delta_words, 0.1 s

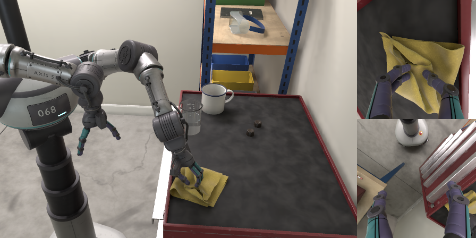R -189 483 586, 0 100 0, 76 0 65, 83, tips 0 -50 96, 8 49 97, -8 49 97. L 40 591 564, 35 93 -13, -86 37 34, 16, tips 0 14 96, 8 -13 97, -8 -13 96. Camera 1573, 0 57 82, 100 -1 0

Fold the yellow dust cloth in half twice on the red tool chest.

R right 0 L left 1 up 4 open 1t500500500i500500500m500500500
